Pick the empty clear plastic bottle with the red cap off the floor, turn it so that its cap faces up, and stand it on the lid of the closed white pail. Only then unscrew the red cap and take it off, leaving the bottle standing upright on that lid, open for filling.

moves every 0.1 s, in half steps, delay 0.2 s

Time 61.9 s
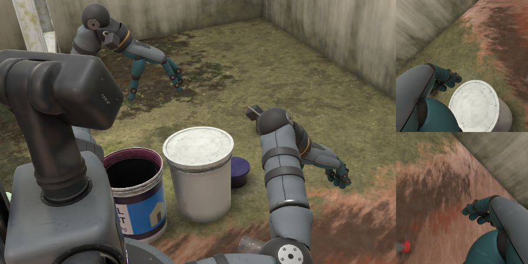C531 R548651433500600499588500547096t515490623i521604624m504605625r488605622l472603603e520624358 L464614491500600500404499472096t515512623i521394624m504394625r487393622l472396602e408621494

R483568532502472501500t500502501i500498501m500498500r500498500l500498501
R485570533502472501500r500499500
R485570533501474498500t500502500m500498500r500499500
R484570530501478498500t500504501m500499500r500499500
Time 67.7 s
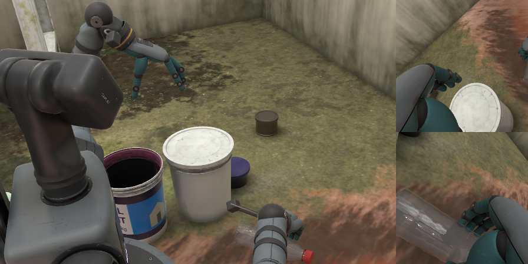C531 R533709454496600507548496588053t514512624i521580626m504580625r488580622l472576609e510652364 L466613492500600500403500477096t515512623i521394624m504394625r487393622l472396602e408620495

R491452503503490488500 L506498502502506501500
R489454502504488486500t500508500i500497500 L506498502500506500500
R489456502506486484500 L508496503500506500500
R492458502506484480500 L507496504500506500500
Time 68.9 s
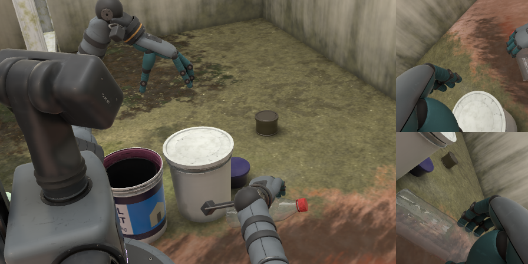C531 R528682457533590527507469595053t515512624i521580625m504580625r488580622l472576609e517645354 L471612495499600500400499491096t515512623i521394624m504394625r487393622l472396602e410618495

R488474504510480475500 L507496504503508499500
R486472503508480477500i500496500 L507496504502508501500
R483470503507480476500t500509500 L508496506500508500500
R484470506507482476500 L508496506500508500500
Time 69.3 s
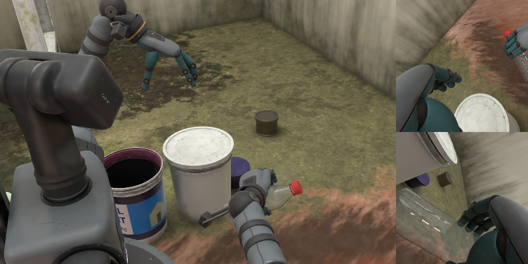C531 R525676459545580540485463592053t515512624i521580625m504580625r488580622l472576609e518644351 L472612496500600500400500497096t515512623i521394624m504394625r487393622l472396602e411617495

R484470509508482477500 L508496506500508500500
R483468508508480477500t500509499r500498499 L508496506500508500500
R480466508508480477500 L508496506501508498500
R481466511508482477500t500510499 L508494506501508498500
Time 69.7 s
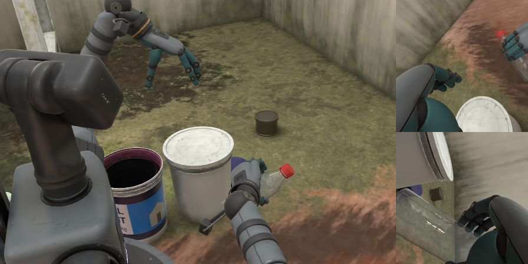C531 R522669461552568551465463586053t515512625i521580625m504580625r488580622l472576609e518642350 L474611498499600500400499503096t515512623i521394624m504394625r487393622l472396602e413615496

R481468511508480477500 L507494507500508500500
R479468513510480475500r500499500 L508496506500508500500
R481468514510480475500t499509499 L507498504500506500500
R479468517511478473500 L507498504500506500500
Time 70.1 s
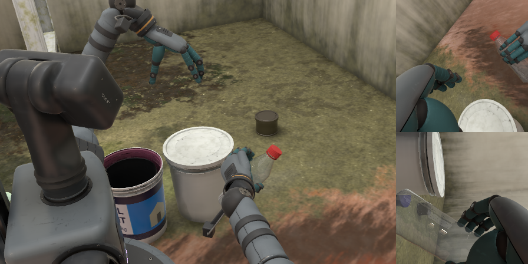C531 R518661464555555563446466577053t515512624i521580625m504580625r488579621l472576609e519639350 L476610500500600500400500510096t515512623i521394624m504394625r487393622l472396602e414613496

R478470519511478473500 L508496503500508500500
R475470519509478472500t499508500 L509496504500508500500
R474468521509478472500 L509496504501506498500
R473470523510480475500 L508496503501506498500
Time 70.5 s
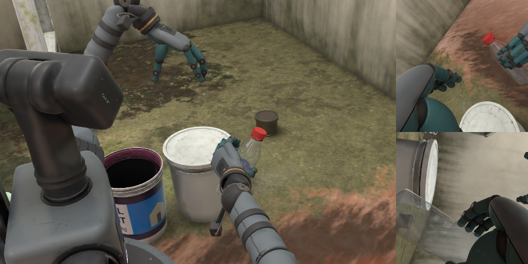C531 R513653468553539576428473564053t515512624i521580625m504580625r487580621l472576609e520636351 L478610501499600500401499515096t515512623i521394624m504394625r487393622l472396602e416612496

R472474524510482475500t500510499 L508496503500508500500
R471478526508482477500t500511499 L507498504502508501500
R469480528506482480500t500512499i500495500 L507498504502506501500
R467482531507486483500t500511499 L507498504500506500500
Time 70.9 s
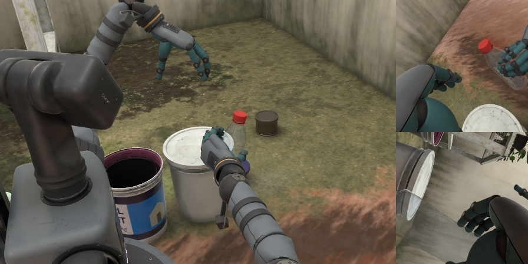C531 R506647474547523585415486550053t514512625i521580625m504580625r487580621l472576609e520632356 L480609502500600500402500521096t515512623i521394624m504394625r487393622l472396602e418610496

R468486534506488484500t500509499i500496500 L507498504500506500500
R467490538505490489500 L505496503500506500500
R468492541503494492500t500508499r501499500 L505496503501506498500
R469494542502496494500t500507499i500497499 L505498503501504498500
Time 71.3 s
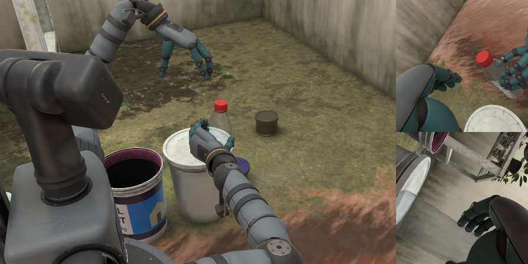C531 R499643482540514591409495540053t514512625i521580626m504580625r487580621l472576609e518629363 L482609503499600500403499525096t515512623i521394624m504394625r487393622l472396602e419609496

R470496540502496497500 L504496501500504500500
R472498539502498497500r500499500 L504496501500504500500
R473500540t500509500i499496500 L503496502500504500500
R475504537501498498500 L505498503500504500500
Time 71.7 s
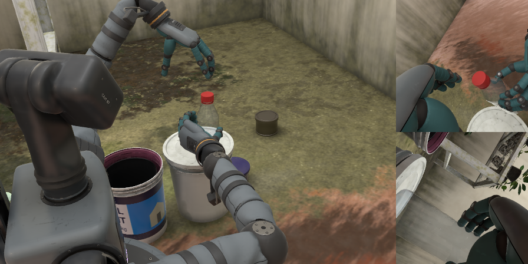C531 R492642491537511592407498537053t515512624i521580625m504580625r488580621l472576609e514629373 L483609504500600500404500529096t515512623i521394624m504394625r487393622l472396602e421608496

R478506533t500510499 L505498503500504500500
R480504530501498498500 L504498501500504500500
R482500524t500510499i500495500 L503498499
R489500512
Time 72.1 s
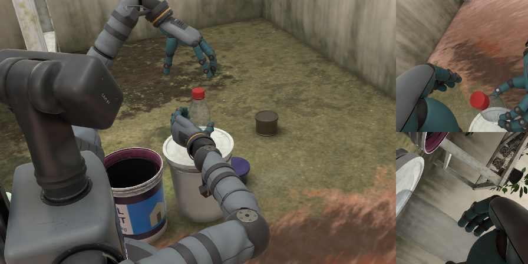C531 R487643500536510593407499536053t515512624i520580625m504580625r488580622l472576609e509630381 L484608505499600500405500532096t515512623i521394624m504394625r487393622l472396602e422606496

hold
hold
Rt500508500i500496500
hold
hold
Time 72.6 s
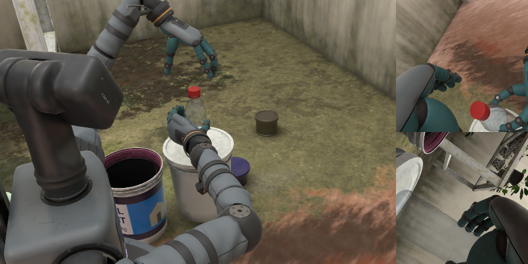C531 R485643502536509593407499536053t515512624i520580626m504580625r488580622l472576609e506630385 L485608505499600500405499532096t515512623i521394624m504394625r487393622l472396602e423606496

Rt500508499
Rt500509499 L498496499
Rt500510499
L499498497
Rt500509499i500496499m501497500
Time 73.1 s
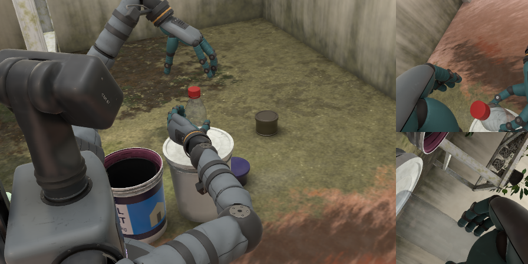C531 R485643502536509593407499536053t515512624i520580626m504580625r488580622l472576609e506630385 L484608505499600500405500532096t515512623i521394624m504394625r487393622l472396602e423606496

Rt500508499
R500500500
R501504506499500497500
R500508507
R498508506
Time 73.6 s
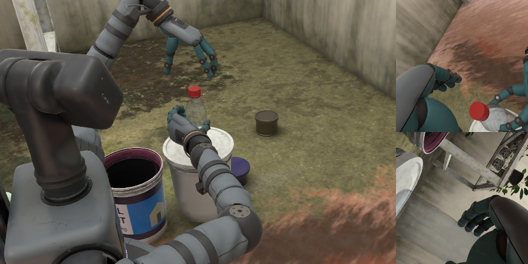C531 R485644503536509593407499536053t515512624i520580625m505580626r488580622l472576609e506630385 L485608505499600500405500532096t515512623i521394624m504394625r487393622l472396602e423606496

R498506503
R499506502
R500504500
R500504500
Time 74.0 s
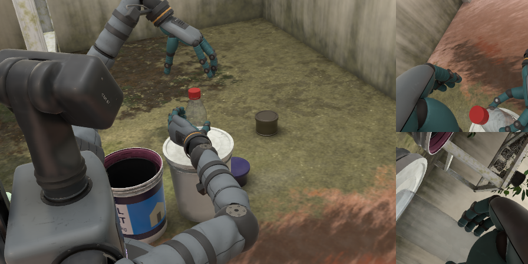C531 R485646504536509593407500536053t515512624i520580625m505580626r488580622l472576609e504631386 L485608505499600500405500532096t515512623i521394624m504394625r487393622l472396602e423606496

hold
hold
hold
hold
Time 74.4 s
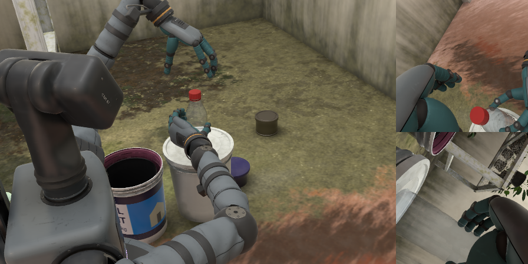C531 R485647504536509593407500536053t515512624i520580625m505580626r488580622l472576609e504632386 L485608505499600500405500532096t515512623i521394624m504394625r487393622l472396602e423606496

R499500497
hold
R501500496
R499502494
hold
R498502499
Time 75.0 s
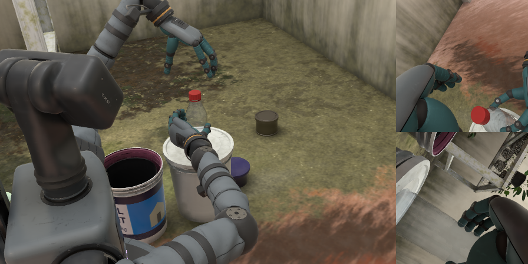C531 R485647504536509593407500536053t515512624i520580625m505580626r488580622l472576609e504633386 L485608505499600500405500532096t515512623i521394624m504394625r487393622l472396602e423606496

R498502499
R499504497t501508500
R501498498
hold
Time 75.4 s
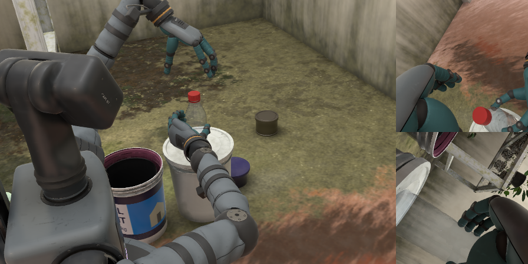C531 R484648504536509593407500536053t514512624i520580625m505580626r488580622l472576609e504633386 L485608505499600500405500532096t515512623i521394624m504394625r487393622l472396602e423606496

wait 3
Rt502509499m499497499
Rt502510499
Li499500500m500507500r500502500
Li497500500m500533494r500520501l501508504
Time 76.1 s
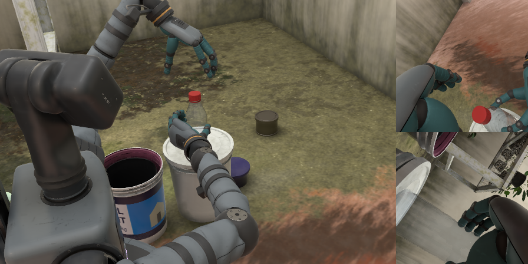C531 R485647504536509593407501536053t515512624i520580625m504580625r488580622l472576609e504633386 L485608505499600500405500532096t515512623i521394624m504394625r487393622l472396602e423606496

Ri501496500m500496500 Li495500500m501555473r501552487l503537506
Li495500500m502551457r502562458l507561486
Lm502528461r502542447l506554457
Lr502515460l505526453
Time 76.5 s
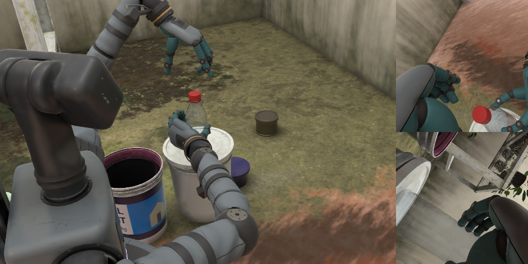C531 R485647504536509593407501536053t515512624i521580625m504580626r488580622l472576609e504633386 L485608505499600500405500532079t515512623i517395624m505440609r488432617l474420609e423606496

Lm501503491r501502486
Lm500501494r500500498l500499491
Lr500500498
Rt501508500i500496500 Lr500500498l500500499
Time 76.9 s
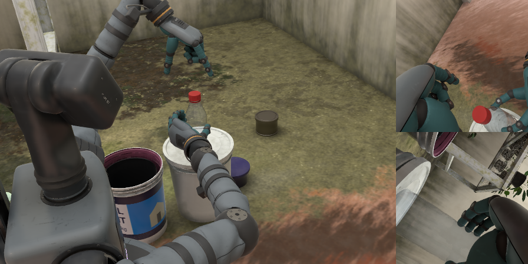C531 R485647504536509593407501536053t515512624i521580625m504580626r488580622l472576609e504633386 L485608505499600500405500532071t515512623i515395624m506457578r490461569l479461561e423606496

Rt501507500m500497499 Li500504501r500500497
Rt500503500i500498500m500499500 L499500497t500499500
Rt500501500i500501500m500501500r500501500 L501504498t500494502i500510503m500500499r500499498l500500499
Rt500499500l500501500 L501508498t500498501i500504501m500499500r500499500
Rt500499500i500502500m500502500r500502500l500502500 L501510498t500494501i500503500
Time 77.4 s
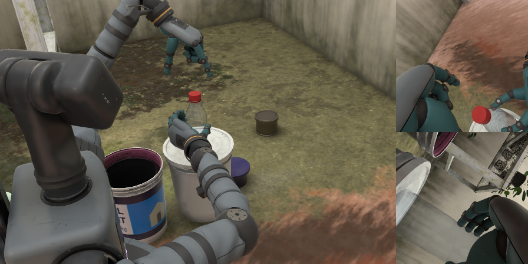C531 R485647504536509593407501536054t515511625i521580625m504580626r488580622l472576609e504633386 L485608505500600500405500532069t515511623i515398625m506457574r490460566l479461560e423606496

Rt500498500i500502500m500502500r500503500l500503500 L501510498t500495500i500502499
Rt500497500i500504500m500504500r500504500l500504500 L501510498t500494500i500503499l500500501
Rt500496500i500505500m500505500r500505500l500510500 L501512498t500492500i500505500m500501500
Ri500503500r500504500l500510500 L500514500t500490501i500514501m500501499r500500499l501500499
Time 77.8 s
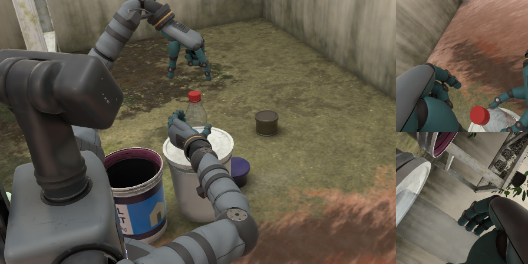C531 R485648504536509593407500536058t515510625i521583625m504583626r488583622l472579609e504633386 L485611505499600500405500532059t515504625i515404625m506456574r490459566l478461559e422607496

L500514500t500499500i500504500m500501500r500501500l501500500
L501512498t500498500i500502500
L500508500t500497499i500500499
L499506502t500497500i500507500r500500499
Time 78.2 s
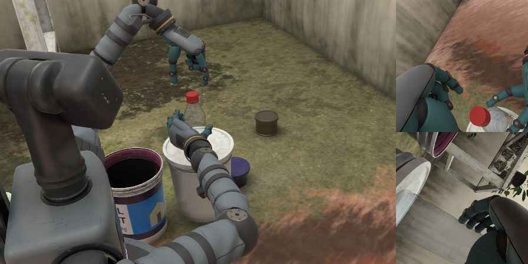C531 R485647504536509593407500536066t515506625i521587625m504587626r488587622l472590609e504633386 L485614505499600500405499532047t515498625i515413626m506457574r490460566l479461559e420609496

Rt500501500 Lt500481500i501523498m500500498r500500498l500500498
Lt500499499i499500500m500499500r500499500l499500500
Lt500500499i500493500l500500501
Lr500500501l500500501
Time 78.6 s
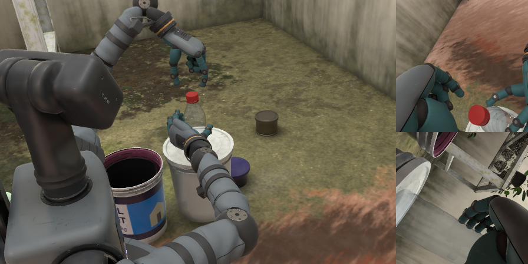C531 R485647504536509593407500536065t515507625i521587625m504587626r488587622l472589609e504633386 L485616505499600500405499532031t515487625i516427625m506457573r490460565l479461559e420610496

Lt500501500i500499500
L499502497t500497500i500504500
R496498499 L499506497t500490500i500510500m500500498r500500498l500500498
R494498501 L498510499t500498500i500501500m500501500r499500500l501500500
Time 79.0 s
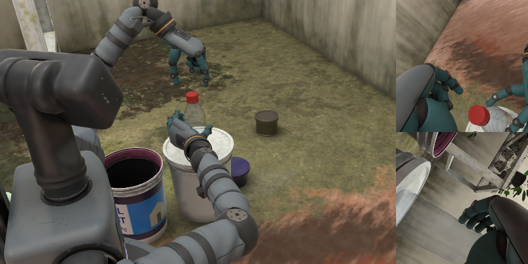C531 R485647504536509593407500536065t515507625i521587625m504587626r488587622l472589609e504633386 L485616505500600500405500532040t515491624i515416625m506456574r490460566l478461560e420610496

Rm500499500l500501500 L500514500t500493500i500506500m500500499r500500499l501500499
R500500500t501502500i500499500r500498500l500498500 L500516500t500501500i500498500m500500501r500500501l500500501
Rt501509500i500495500m500497499r500496500l500497500 L497518501t500501500
Rt500504500i500496500m500496500l500497500 L496518499t500502500i500498500l500500501
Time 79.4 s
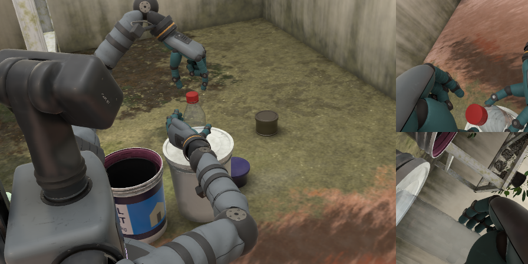C531 R484647504536509593407500536065t515507625i521587625m504587626r488587622l472589609e504633386 L486618505500600500405500532030t515485624i515423625m506456573r490460565l479461559e419611496

Rt500505500i500497500m500497500r500495500l500497499 L498516499t500499500
Rt500510499i500494500m500496500r500494500l499497498 L498514499t500496500i500504500
Rt501518497i500490499m500495499 L499514497t500499500i500501500
Rt501519497m500495499r500498500 L499514497t500497500i500503500
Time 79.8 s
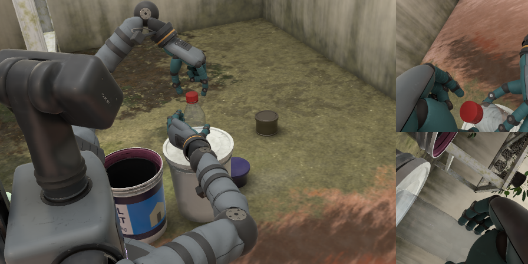C531 R484648504536509593407500536056t515512625i521583625m504583626r488582622l473582611e504633386 L485622506499600500405499532032t515485624i515421625m506456574r490460566l479461560e417613496

Rt501521497i500488499m500493499r500497500l500498500 L498512499t499500500i500499500
Rm500492499l500496500 L498506499
L498500499t500501500i500499500
hold
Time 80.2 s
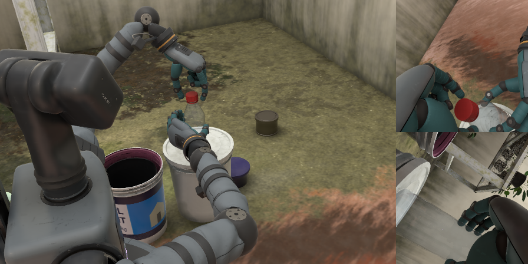C531 R484648504536509593407501536052t516515624i521581625m504581625r488582622l472579609e504633386 L485626505499600500405499532028t515483624i515423625m506456574r490460566l479461560e415615496

hold
Rt501524495i499487498r500496499 L503498499t500499500
Rt501530493i499484498m501491499 L504498501t500494499i500506499r500500499l500500499
Rt502531492i500483497m501491498r500496499 L503498499t500498500i500502500r500499500l501500500
Rt502532492i500482497m501489498l500499500 L501498498t500493500i500507500r500499500
